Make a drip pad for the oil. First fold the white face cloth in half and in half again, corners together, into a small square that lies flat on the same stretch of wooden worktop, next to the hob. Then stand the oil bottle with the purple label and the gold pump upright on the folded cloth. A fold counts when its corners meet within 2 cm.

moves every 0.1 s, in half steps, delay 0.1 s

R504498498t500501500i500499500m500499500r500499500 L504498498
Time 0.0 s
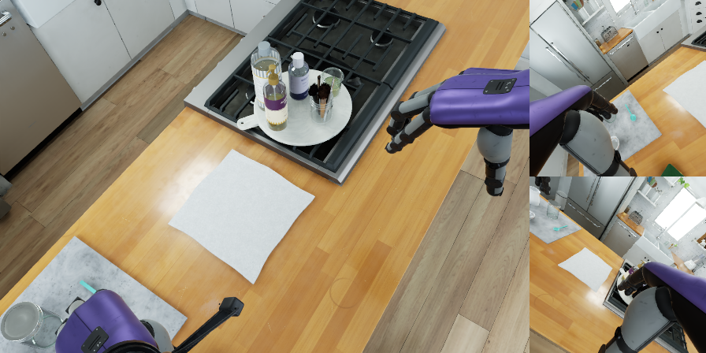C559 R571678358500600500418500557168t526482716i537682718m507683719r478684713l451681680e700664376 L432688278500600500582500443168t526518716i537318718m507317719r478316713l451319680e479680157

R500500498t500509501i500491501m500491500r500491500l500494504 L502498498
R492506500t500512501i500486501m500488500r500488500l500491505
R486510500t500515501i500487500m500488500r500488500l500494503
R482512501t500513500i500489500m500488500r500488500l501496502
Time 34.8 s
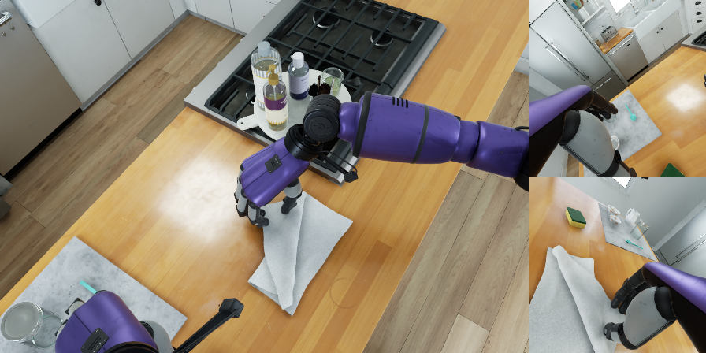C559 R483759374500600501408500461039t526549718i537614719m507614719r478615713l452619691e629683356 L432688278500600500582500443168t526518716i537318718m507317719r478316713l451319680e479680157

R502506498
R502506498
hold
Rt500501500
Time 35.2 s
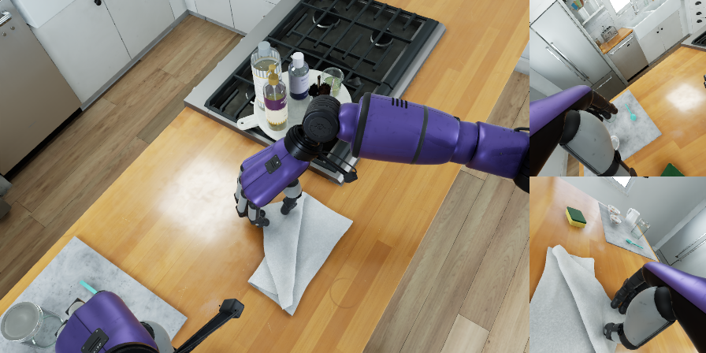C559 R483759374500600500408500461039t526549718i537614719m507614719r478615713l452619691e629683356 L432688278500600500583500443168t526518716i537318718m507317719r478316713l451319680e479680157

R504506500
Rt500506500i500496500m500496500r500495500l500494500
hold
R502508498t500506500i500495500m500495500r500495500l500494500
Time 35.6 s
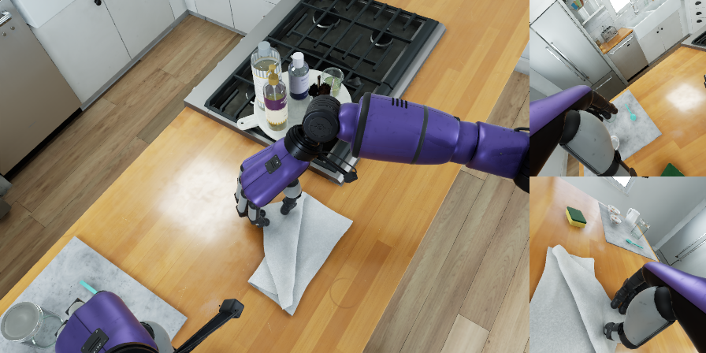C559 R483759374500600501408500461034t526551718i536612719m507612719r478613713l451615691e629683356 L432688278500600500582500443168t526518716i537318718m507317719r478316713l451319680e479680157

Rt500506499i500495500m500495500r500495500l500494500
Rr500495500l500494500
R504506500t500505500i500495500m500495500r500495500l500494500
R506506500i500495500m500495500r500495500l501494500
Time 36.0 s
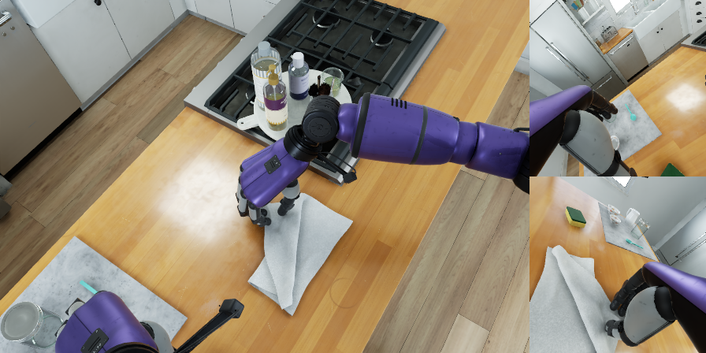C559 R483759374500600500408500461023t526557717i536607719m507607719r478606713l451608691e629683356 L432688278500600500583500443168t526518716i537318718m507317719r478316713l451319680e479680157

Rt500504500i500495500r500495500l501494500
Rt500505500i500495500m500495500r500495500l500494500
R504508500t500506500i500495500m500495500r500495500l500494500
Rt500505500i500495500m500495500r500495500l500494500
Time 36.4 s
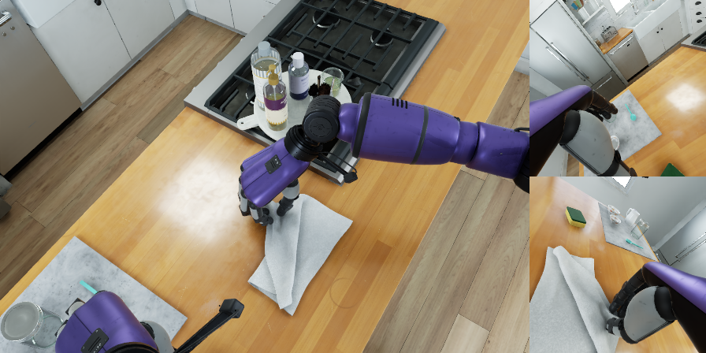C559 R483759374500600500408500461013t526561718i536601720m507600719r478600713l452600691e629683356 L432688278500600500583500443168t526518716i537318718m507317719r478316713l451319680e479680157

Rt500506500i500495500m500495500r500495500l500494500
Rt500506500i500494500m500495500r500495500l500495500
R504506498t500507500i500494500m500495500r500495500
Rt500505499i500494500m500495500r500495500
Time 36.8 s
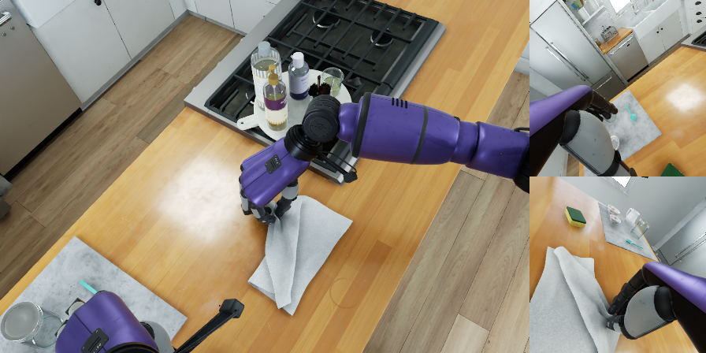C559 R483759374500600500408500461002t526566719i536594720m507594719r478593713l452593692e629683356 L432688278500600500582500443168t526518716i537318718m507317719r478316713l451319680e479680157

Rt500502499m500495500r500496500
Rt500506499i500496499m500499500
Rt502520494i500490496m500497498
Rt503534488i499484493m500494496
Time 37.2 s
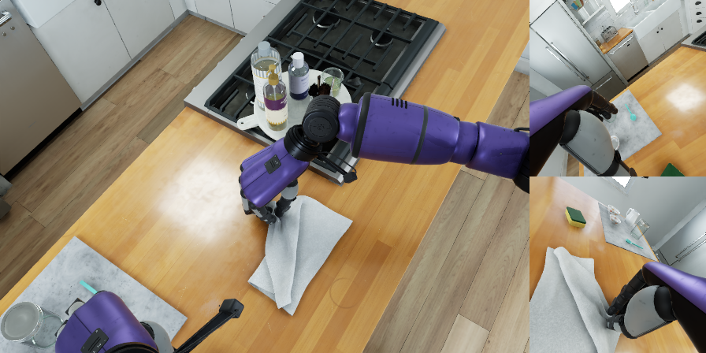C559 R483759374500600501408500461000t526566719i537592721m507591720r478589713l452592692e629683356 L432688278500600500582500443168t526518716i537318718m507317719r478316713l451319680e479680157

Rt504543483i498477491m501490495
hold
hold
hold
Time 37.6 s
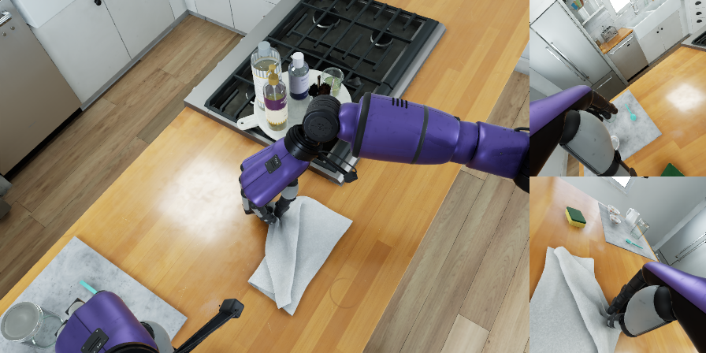C559 R483759375500600500408500461000t527569719i537593721m507590719r478588713l452592692e629683356 L432688278500600500583500443168t526518716i537318718m507317719r478316713l451319680e479680157

hold
hold
R502508498
hold
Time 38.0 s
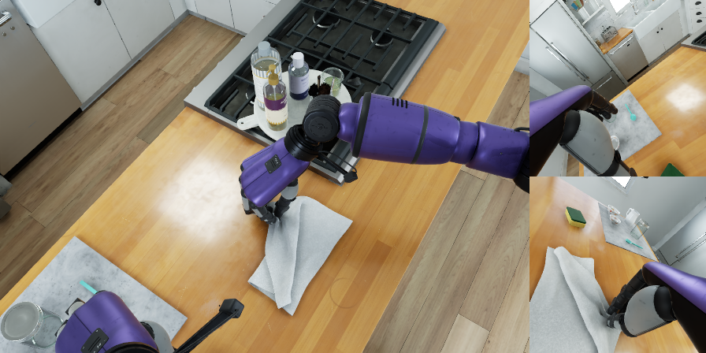C559 R483759375499600500408500461000t527569719i537593721m507590719r478588713l452592692e629683356 L432688278500600500582500443168t526518716i537318718m507317719r478316713l451319680e479680157

hold
hold
hold
R502506496
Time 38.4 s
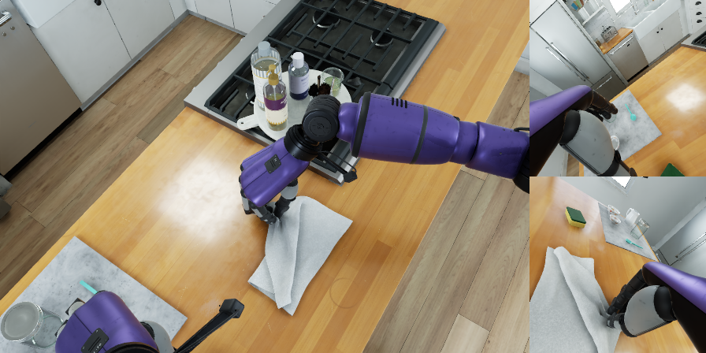C559 R483759375500600500408500461000t527569719i537592721m507590719r478588713l452592692e629683356 L432688278500600500582500443168t526518716i537318718m507317719r478316713l451319680e479680157

hold
hold
hold
R502508496
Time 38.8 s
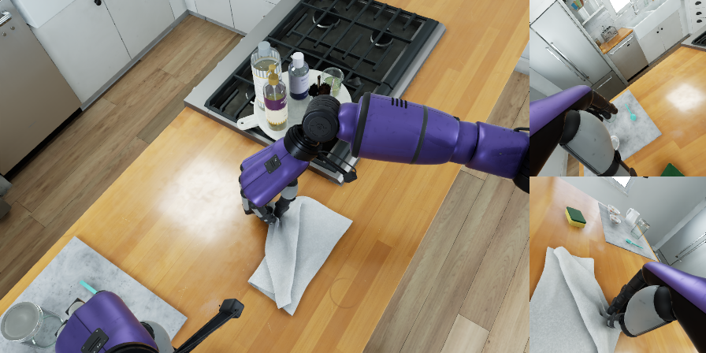C559 R483759374500600500408500461000t527569719i537592721m507590719r478588713l452592692e629683356 L432688278500600500582500443168t526518716i537318718m507317719r478316713l451319680e479680157

hold
hold
hold
R506490494500502502500
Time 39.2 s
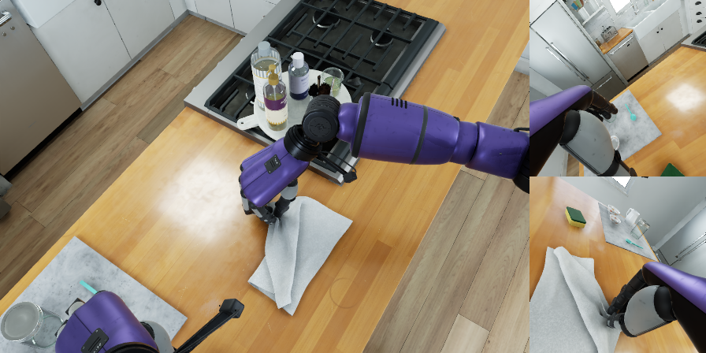C559 R483759374500600500408500461000t527569719i537592721m507590719r478588713l452592692e629683356 L432688278500600500582500443168t526518716i537318718m507317719r478316713l451319680e479680157

R510482490502504504500
R514466486504510506500i497476490
R519452483504514506500
R527440481502520510500t504541483
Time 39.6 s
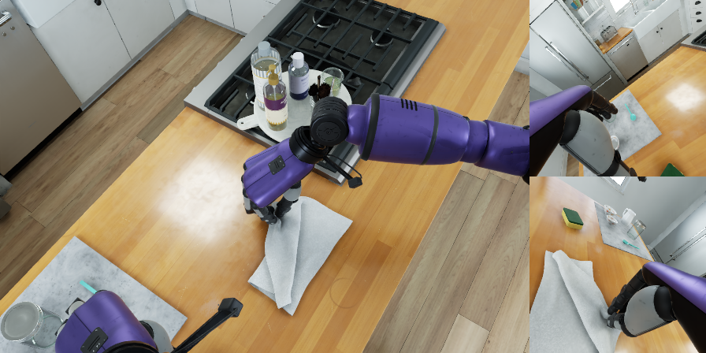C559 R485755372497600503406498466000t526569719i536593721m507590719r478588713l452592692e635684358 L432689278500600500582500443168t526518716i537318718m507317719r478316713l451319680e479680157

R535442481500524510500
R539452481500526510500
R539460485500528510500
R541472485500528510500
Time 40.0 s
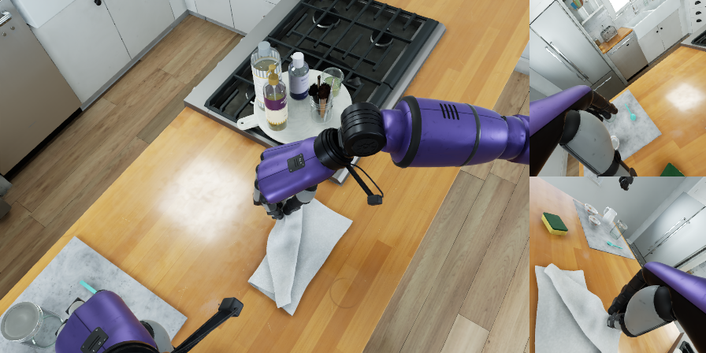C559 R491743369488599508402490486000t526569719i536593721m507591719r478588713l452592692e652685365 L432688278500600499582499443168t526518716i537318718m507317719r478316713l451319680e479680157

R542482487498528510500
R546494488498528510500e534520497
R546504492498530508500
R546512492498528510500
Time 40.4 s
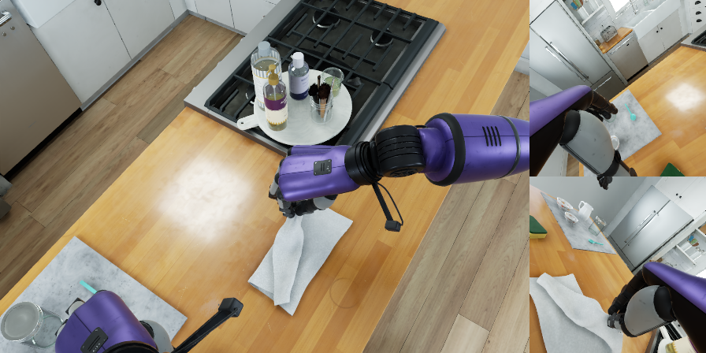C559 R499739367480597512403479509000t526569718i536593721m507591719r478588713l452592692e668689366 L432688278500600500582499443168t526518716i537318718m507317719r478316713l451319680e479680157

R546518492498528510500
R548526492500528508500
R544528494500528508500
R540528497500524508500
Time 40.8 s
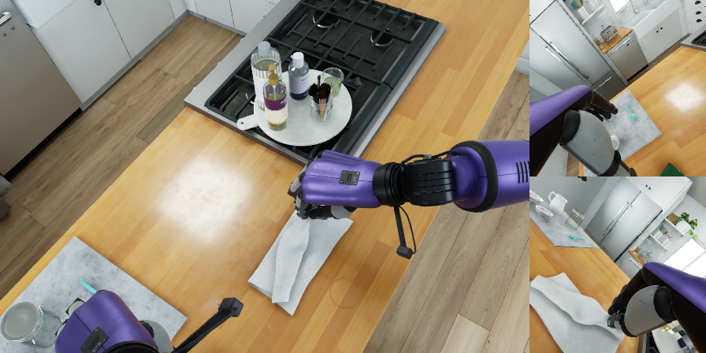C559 R509742366473595516410469530000t525569718i536593721m507591719r478588713l452592692e680698363 L432688278500600500582499443168t526518716i537318718m507317719r478316713l451319680e479680157

R534528497500520506500
R528524499502516502500
R520520497502512500500
R512510500500508498500
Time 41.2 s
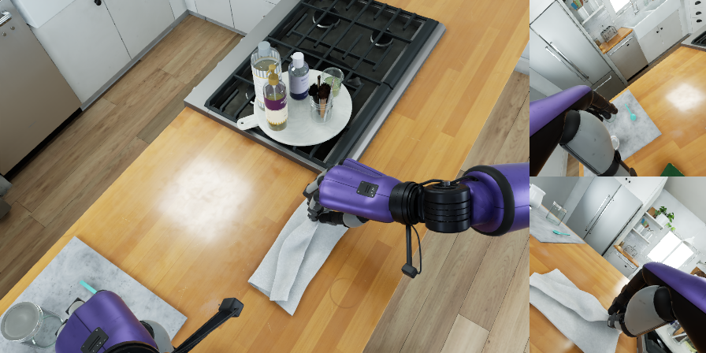C559 R515746365468593521418462543000t525569718i536593721m507591720r478588713l452592692e688706357 L432688278500600500582500443168t526518716i537318718m507317719r478316713l451319680e479680157

R506506500
hold
hold
hold
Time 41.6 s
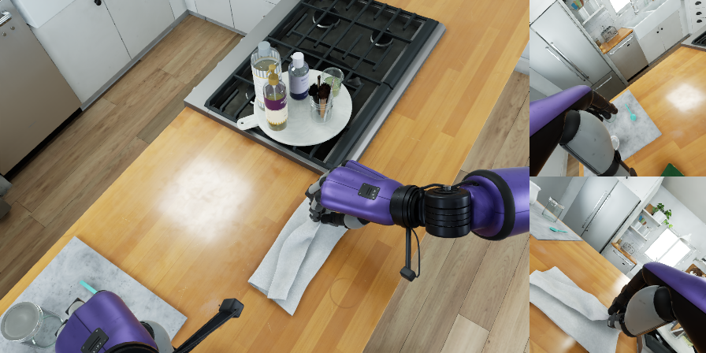C559 R515747366470593521419463545000t525569718i536593721m507591720r478588713l452592692e688708356 L432688278500600500583500444168t526518716i537318718m507317719r478316713l451319680e479680157

hold
R504500500502500500500
hold
hold
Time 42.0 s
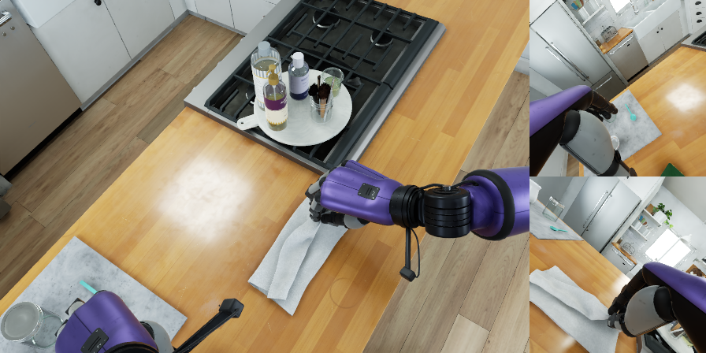C559 R516747366470593522418463544000t525569718i536593721m507591720r478588713l452592692e688708356 L432688278500600500583500443168t526518716i537318718m507317719r478316713l451319680e479680157

hold
hold
hold
hold
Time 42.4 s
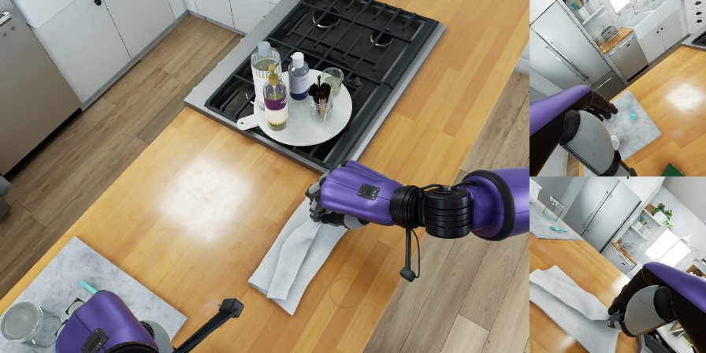C559 R516748366470593522418463544000t525569718i536593721m507591720r478588713l452592692e688708356 L432688278500600500582500443168t526518716i537318718m507317719r478316713l451319680e479680157

hold
hold
R508510498e488502500
R514520500
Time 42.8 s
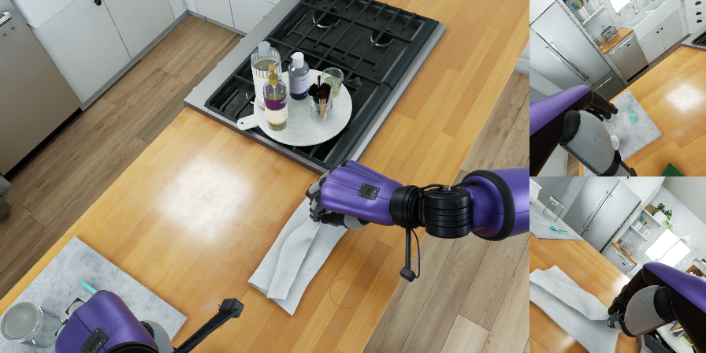C559 R516748366470593522418463544000t525569718i536593721m507591720r478588713l452592692e688708356 L432688278500600500582500443168t526518716i537318718m507317719r478316713l451319680e479680157

R518528499500500502500
R518528499
R516524499
R512518500t505540484i499477491
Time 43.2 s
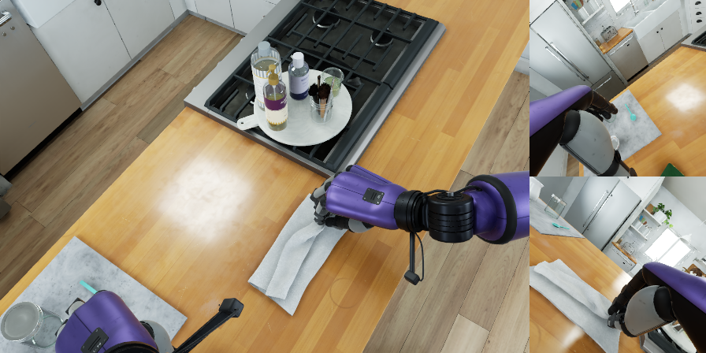C559 R519754366469593522418463544000t525569718i536593721m507591720r478588713l452592692e692709355 L432688278500600500582500443168t526518716i537318718m507317719r478316713l451319680e479680157

R508506498500502500500t504526489i500487494m500498497r499506500l499506500
Rt502501496i501510500m500512499r500511499l499513500
R504496496t501482499i500510497m500515499r500519500l500519500
R506496496t501478500i500520499m500519500r501513499l500513500
